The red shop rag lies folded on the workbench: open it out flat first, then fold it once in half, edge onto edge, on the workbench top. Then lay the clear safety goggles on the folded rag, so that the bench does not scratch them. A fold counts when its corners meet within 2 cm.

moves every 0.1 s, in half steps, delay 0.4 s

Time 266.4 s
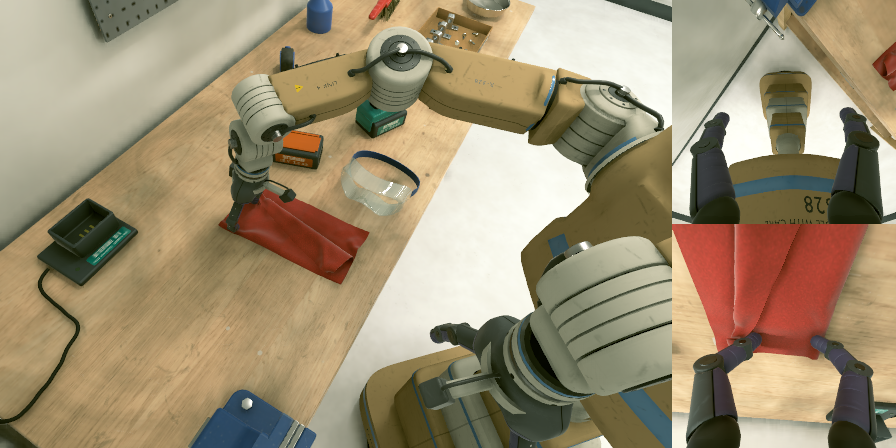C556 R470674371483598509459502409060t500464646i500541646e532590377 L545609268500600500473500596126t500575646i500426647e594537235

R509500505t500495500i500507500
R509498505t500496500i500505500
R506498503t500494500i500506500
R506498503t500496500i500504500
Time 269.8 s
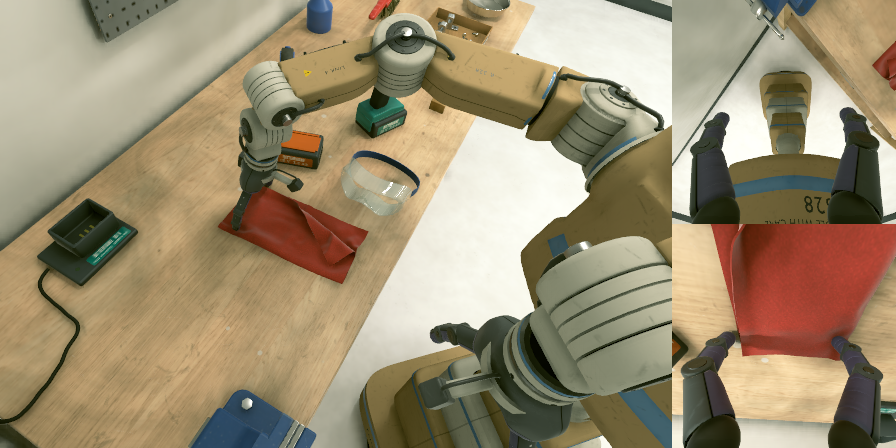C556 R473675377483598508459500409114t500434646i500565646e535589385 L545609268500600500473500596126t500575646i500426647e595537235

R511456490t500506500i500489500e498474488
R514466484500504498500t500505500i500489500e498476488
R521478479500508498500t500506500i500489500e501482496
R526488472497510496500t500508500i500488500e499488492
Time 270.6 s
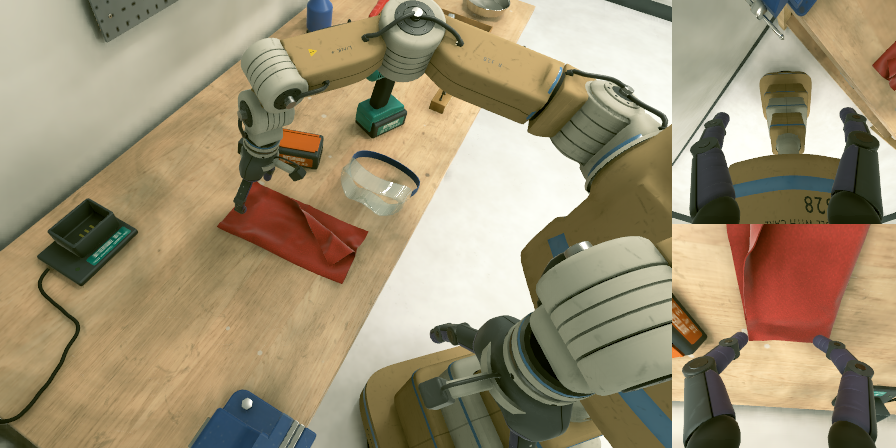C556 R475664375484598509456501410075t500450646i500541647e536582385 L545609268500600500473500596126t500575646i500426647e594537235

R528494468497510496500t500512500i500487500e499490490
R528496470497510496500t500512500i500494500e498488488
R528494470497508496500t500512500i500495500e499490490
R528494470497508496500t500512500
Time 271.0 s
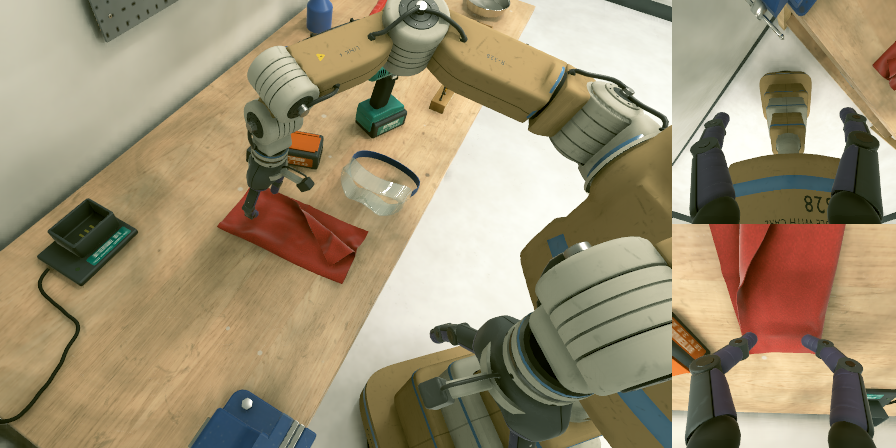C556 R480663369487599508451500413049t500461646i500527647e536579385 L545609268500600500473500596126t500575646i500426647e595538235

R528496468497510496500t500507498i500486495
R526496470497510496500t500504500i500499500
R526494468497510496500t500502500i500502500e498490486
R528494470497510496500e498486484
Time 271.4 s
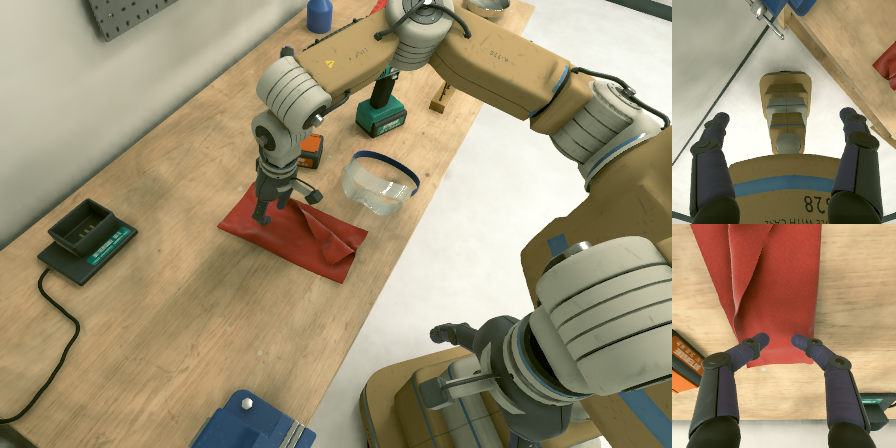C556 R485662362490599507444500417023t500477646i500516647e536577384 L545609268500600500473500596126t500575646i500426647e595537235

R528494468497508496500
R528494468497508494500
R526496470497510496500
R526496470495510497500e498492488
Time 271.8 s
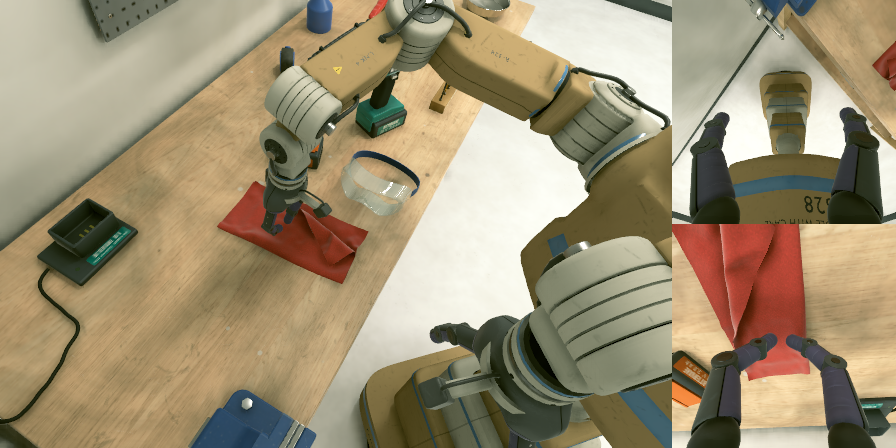C556 R490662356493600506438500421010t500484646i500511646e536576383 L545609268500600500473500596126t500575646i500426647e595537235

R526494470495508497500e500486486
R528492470497508496500
R528494470497510496500
R526496470497510496500
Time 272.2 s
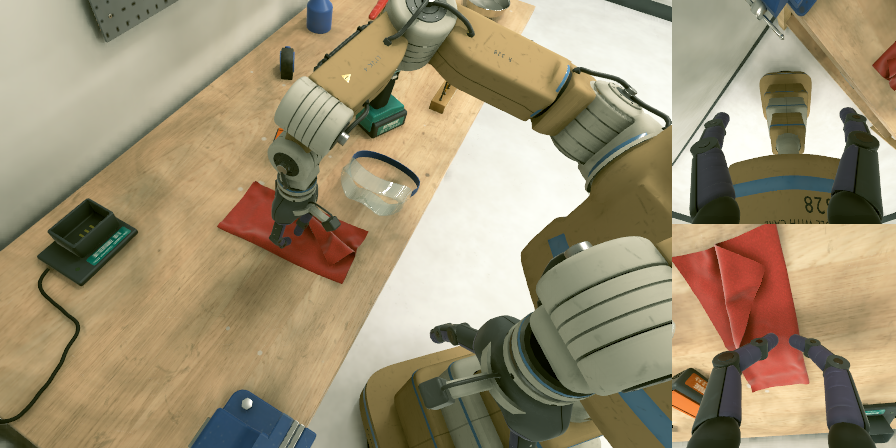C556 R496662349496600504433500426012t500485646i500514646e536575381 L545609268500600500473500596126t500575646i500426647e594537235

R524496472497508496500
R521494475497508496500
R518496481
R511496488
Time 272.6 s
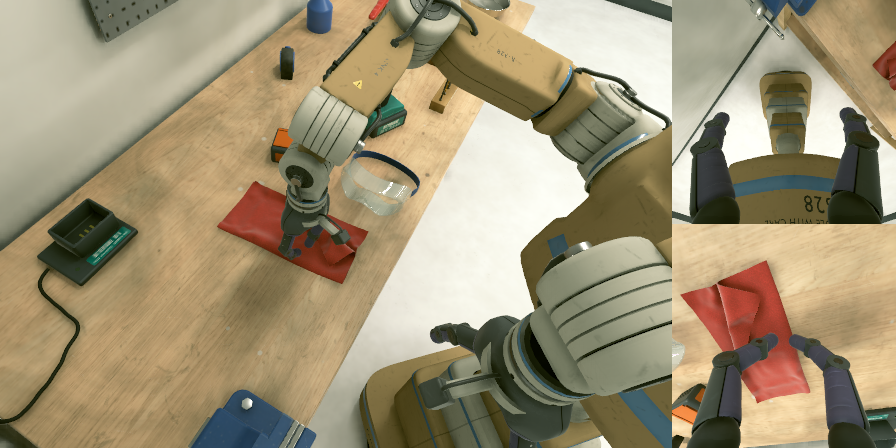C556 R501661343498600502428500430012t500485646i500514646e536573379 L545609268500600500473500596126t500575646i500426647e595538235

R505496495
hold
R504496499500502500500
hold
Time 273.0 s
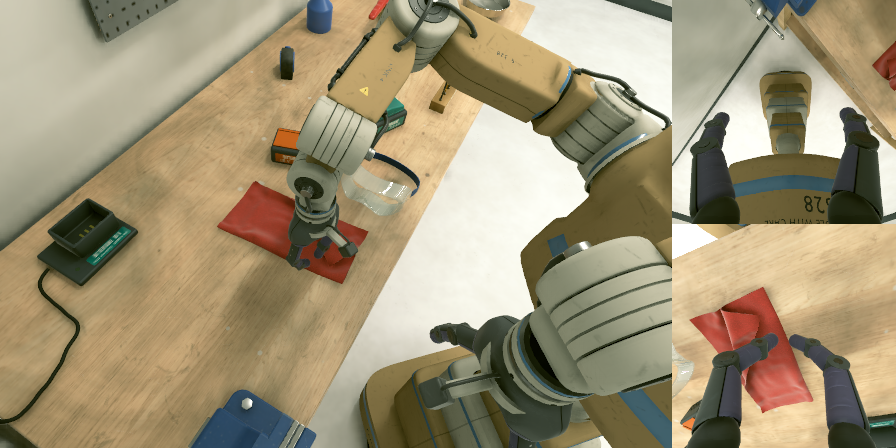C556 R505661338501600501425501434012t500485646i500514646e535573377 L545609268500600500473500596126t500575646i500426647e595538235

R502498500500500500500
R502498500
hold
hold
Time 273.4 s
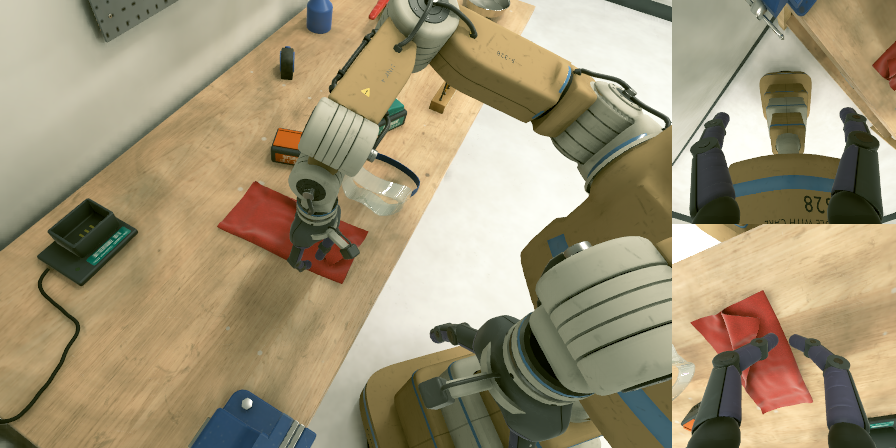C556 R505661337501600501424501435012t500485646i500514646e535573377 L545609268500600500473500596126t500575646i500426647e595538235

hold
R500496498
hold
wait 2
R506500501500504500500
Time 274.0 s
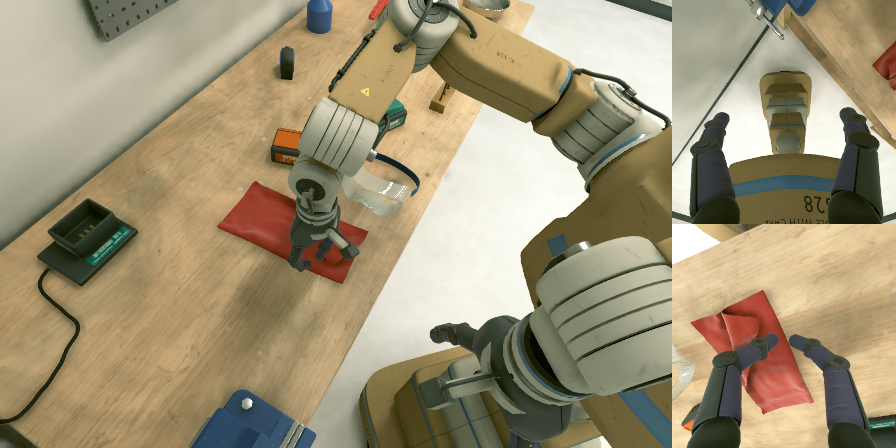C556 R505661337501600501424501435012t500485646i500514646e535573377 L545609268500600500473500596126t500575646i500426647e595538235

R508504503500510500500
R513508506500520500500
R518512512502528500500e501502508
R520514515502532498500e503496508
R520516513500532498500
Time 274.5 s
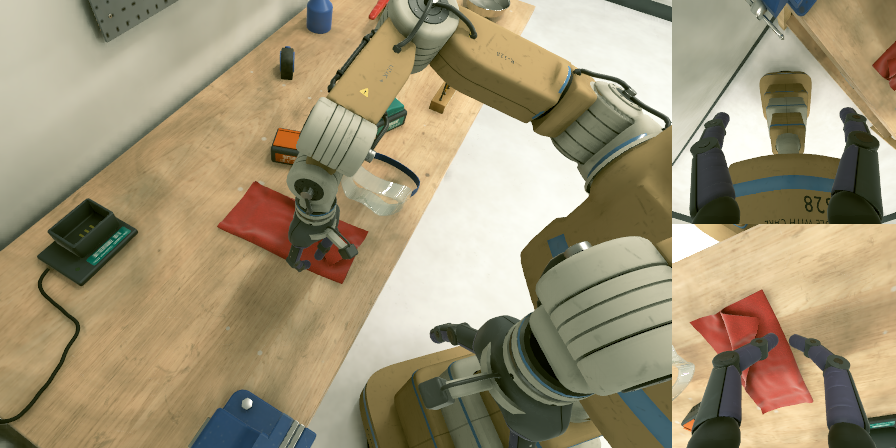C556 R505661337501600501424501435012t500485646i500514646e535573377 L545609268500600500473500596126t500575646i500426647e595538235

R520518513500532498500
R518520514502528500500
R513524508502520500500
R509524505500514500500
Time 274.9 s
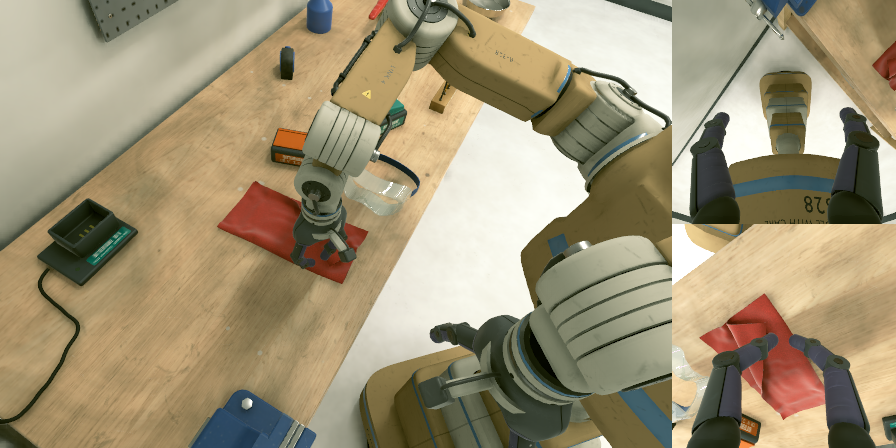C556 R508664340502600501413502450012t500485646i500514646e535573379 L545609268500600500473500596126t500575646i500426647e595537235

R506520501
R504512499
R504506497
hold
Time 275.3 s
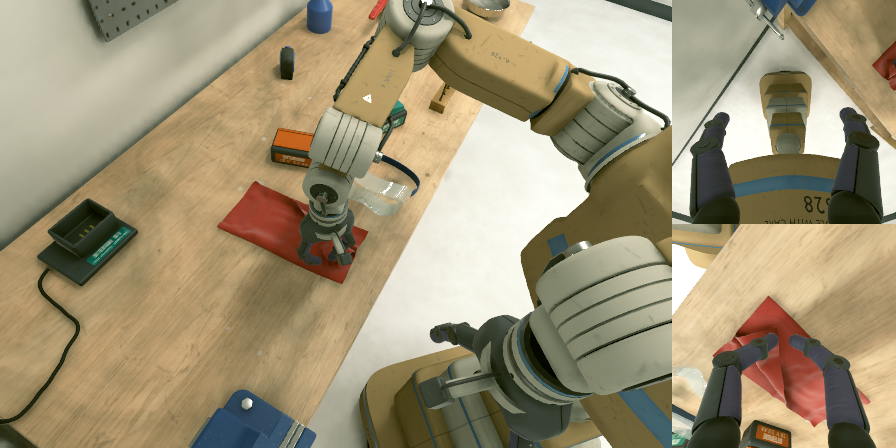C556 R511669342503600501405503469012t500485646i500514646e535577382 L545609268500600500473500596126t500575646i500426647e595537235

hold
R502496500
hold
R502498502
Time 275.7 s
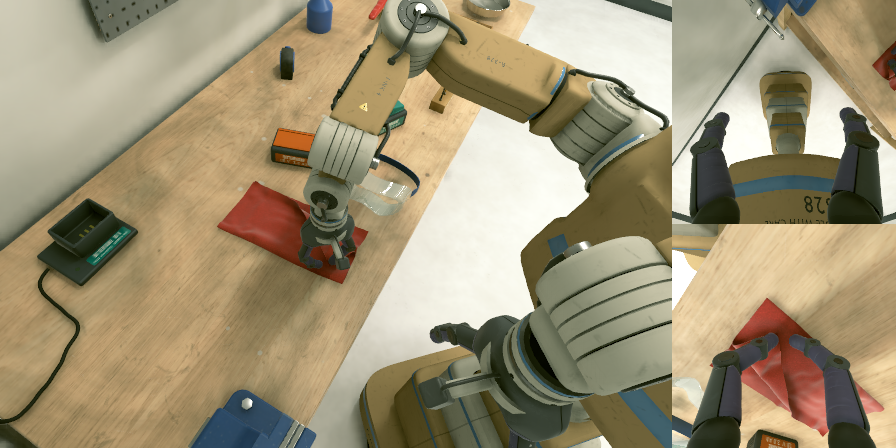C556 R511673343503600501404503472012t500485646i500514646e535579383 L545609268500600500473500596126t500575646i500426647e595537235

R501500504500498498500
R501500504
R502500502
R504500499
R504500499502498502500
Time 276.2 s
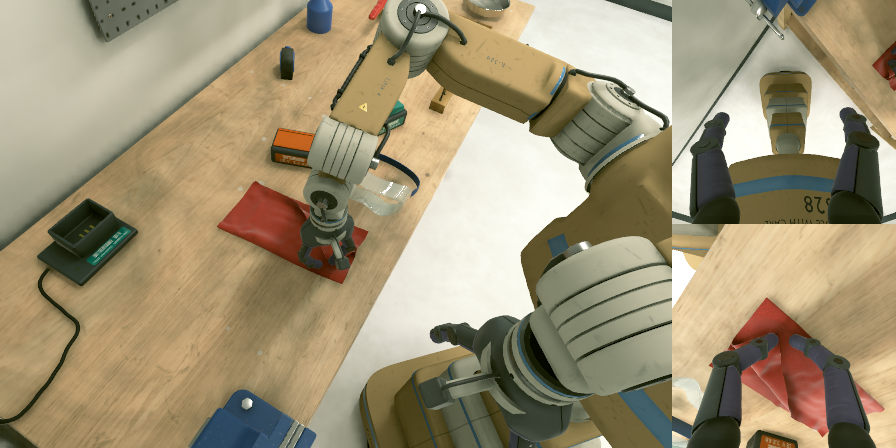C556 R511673343503600501404503471012t500485646i500514646e535579383 L545609268500600500473500596126t500575646i500426647e595537235

R504500499500494502500
R504500501500490500500t500498500i500503500
R507500505500482500500
R509500505500478502500t500495500i500506500
